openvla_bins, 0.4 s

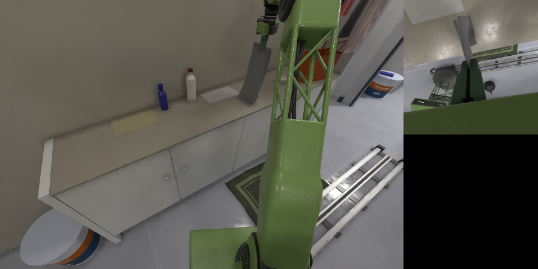R 336 -467 916, -1 69 72, 85 -38 37, 2. Base. Camera 647, 0 -70 -72

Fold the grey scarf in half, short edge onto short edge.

140 101 109 128 131 131 0 128 128 128
